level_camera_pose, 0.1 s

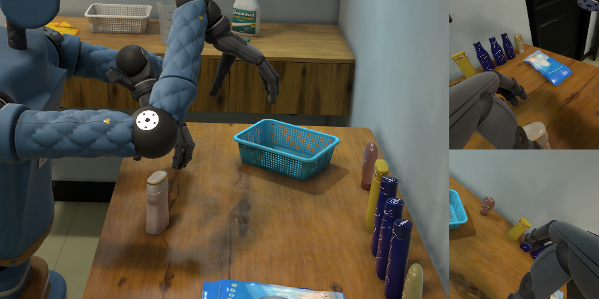R 55 532 1464, 0 100 0, 100 0 0, 96, tips 17 -13 122, 29 106 124, 6 107 125, -18 107 121. L -118 672 1426, -14 92 -37, -93 0 36, 75, tips 17 -1 123, 28 -92 124, 6 -92 125, -17 -93 121. Camera 843, 1 41 91, 100 -3 0
R514633616500600500600500500096t500500500i500500500m500500500r500500500 L470668606486592463407500536075t500500500i500500500m500500500r500500500

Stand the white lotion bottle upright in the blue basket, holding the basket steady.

L470668605486591462407500536075
